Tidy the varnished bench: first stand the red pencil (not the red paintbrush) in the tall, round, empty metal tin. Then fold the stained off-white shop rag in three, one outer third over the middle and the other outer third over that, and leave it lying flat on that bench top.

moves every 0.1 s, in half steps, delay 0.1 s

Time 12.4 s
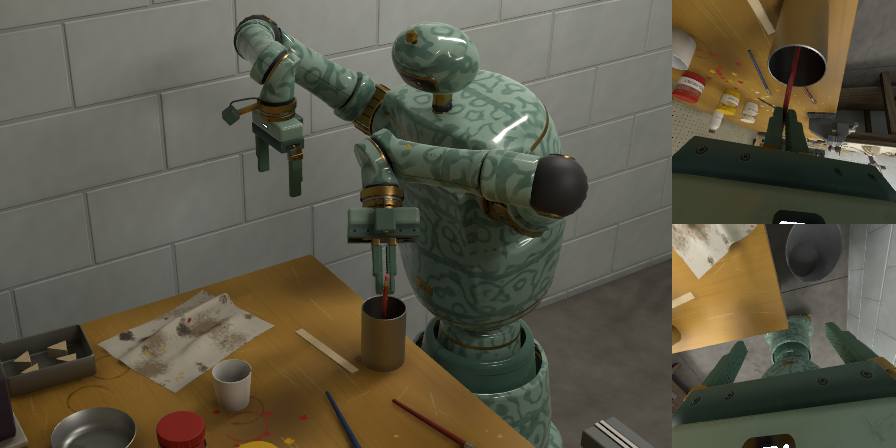C529 R474708664500600500447500585110e460664735 L519715580503573432600500504006e580668581

L501522504
L501512502498500501528
hold
L501500502
hold
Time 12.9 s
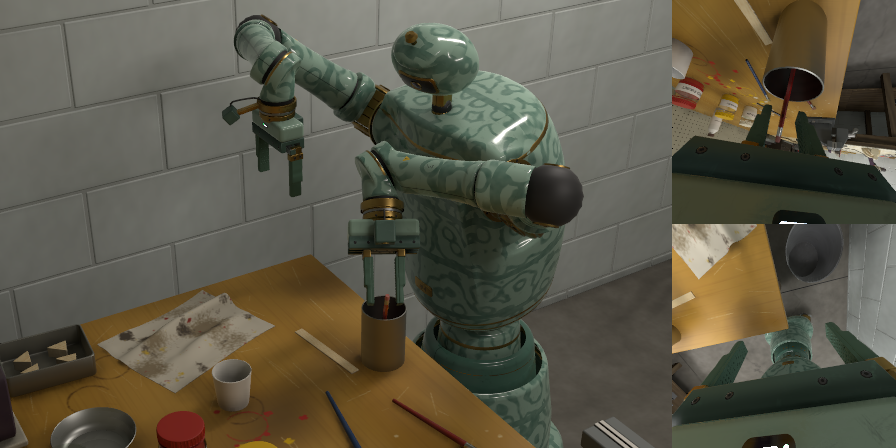C529 R474708664500600500447500585110e461664735 L519720581502573431600500504034e578671579

hold
hold
R494504494499508498495 L501488508
R483512486499520496481 L500474515
R469524474500534494500 L498456526503500501500
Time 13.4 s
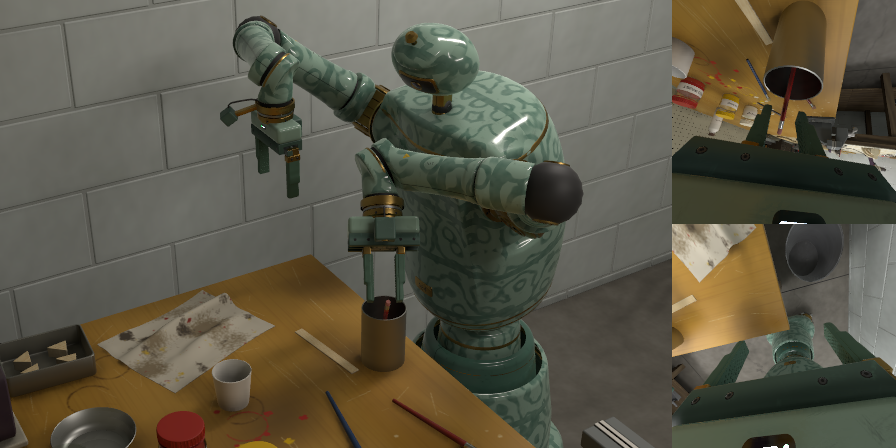C529 R473709663501600499451501587092e460664735 L519718582502573431600500504034e578670580

R459532463499546490485 L492446536505498503500
R452538454498554488500 L475464539512488505500
R448540454498560488485 L454492540522478510500
R445542452498560488500 L432524538534470514500
R444542450498560488485 L420544538540464519500
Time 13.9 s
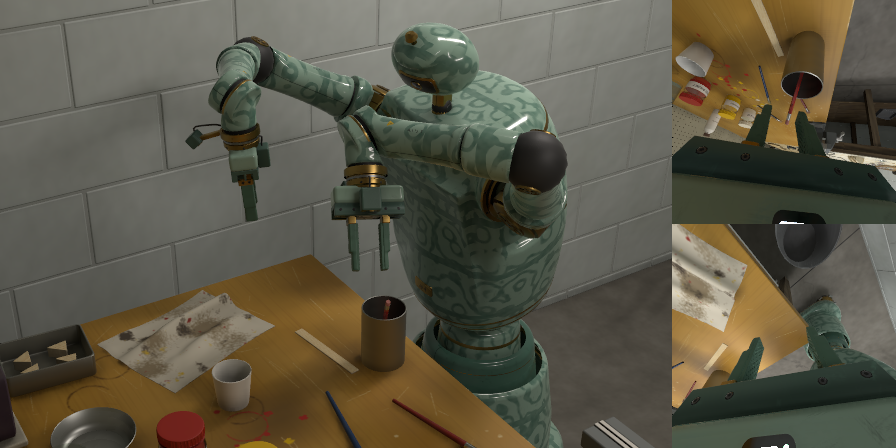C529 R461718652511599496497504600061e457673727 L512711592505581441599505515034e573662587

R444540450498560488500 L415554537542460520500
R447540452498558488488 L413554538545460522497
R449542453497556490500 L411552538545460522500
R453548456497550490500 L410552539543460522500
R459554463498540492500 L413554536541462523500
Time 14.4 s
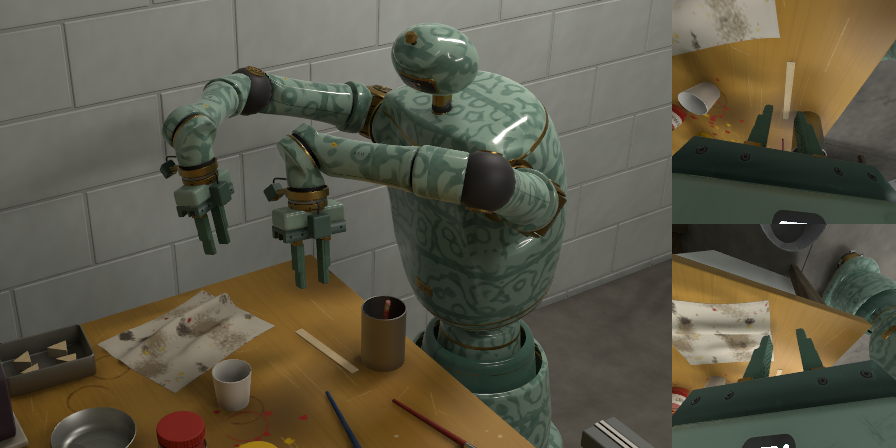C529 R446730639518598488549502587034e457684716 L488724602504598479584507553031e555670587

R468558470499528496500 L418556532538464521500
R479546479499518498500 L433560526530472516500
R488530487497510499497 L448562521521480512500
R494514495498504501500 L465550515511488509500
L480534509506494506500
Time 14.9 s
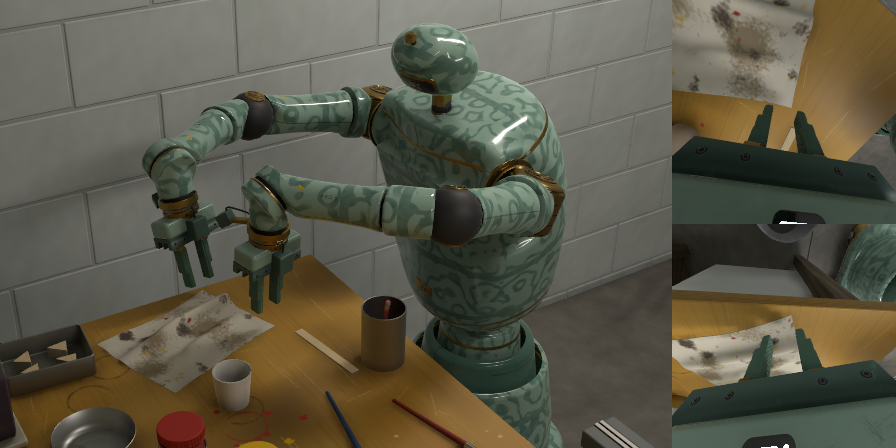C529 R439742633520597483565500576031e458694709 L469740610493600506567500575031e544684586

L493516504503498503500
hold
hold
L500500500
hold
hold
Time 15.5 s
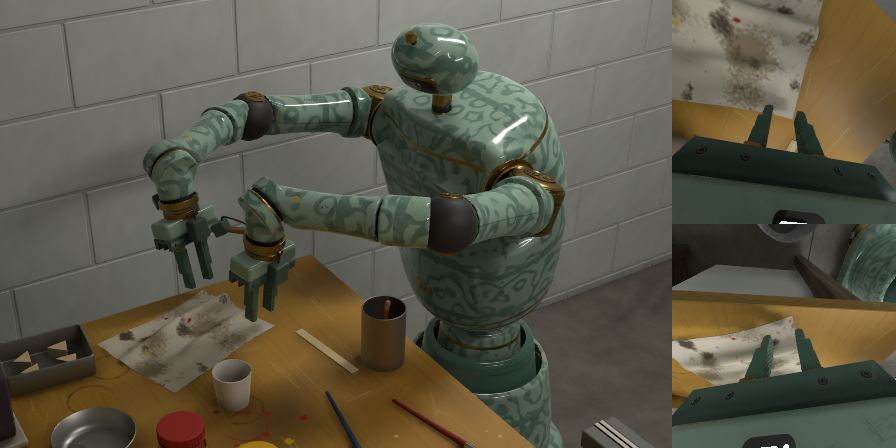C529 R439743633520597483565500576031e458694709 L467743610491599508566500576031e542687586

hold
hold
hold
R503496501
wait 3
R501506497 L503506501
R503520489 L503518503
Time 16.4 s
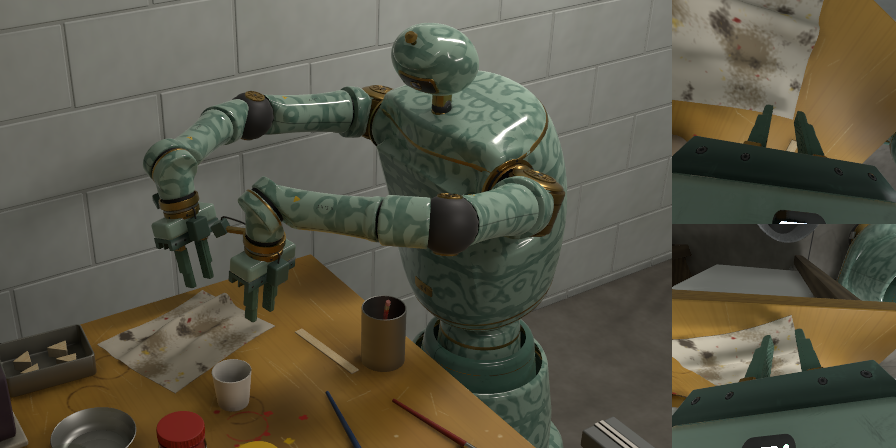C529 R440742633519597483565500576031e458694709 L467743610491599508566500576031e542687586

R503528484 L501526504
R503526489 L501524504
R503518495 L501518504
R501510497 L501510504
R502504499 L501506502
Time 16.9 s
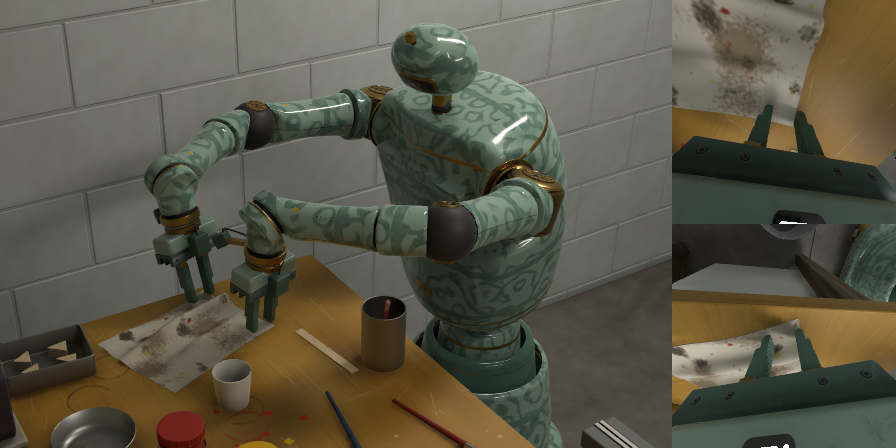C529 R440749630520597483565500576031e459698706 L467749611491599508566500576031e542690585

R503504501 L500504500
R503504501 L501504502
R502506499 L501506502
hold
R502506499
hold
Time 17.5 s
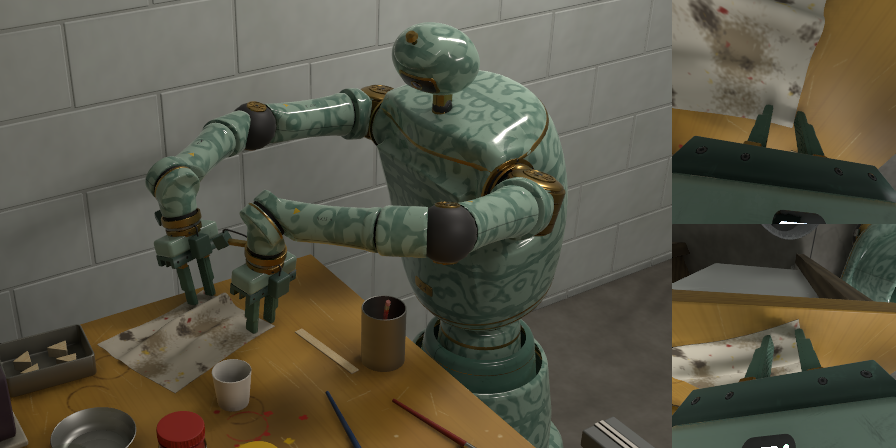C529 R440749630519597483565500576031e459698706 L467750611491599508566500576031e541691585

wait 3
R502506499499500498495 L500504500500500500495
hold
R500504500 L500506500502500499495
R500504500500500500495
L500506500500500500495
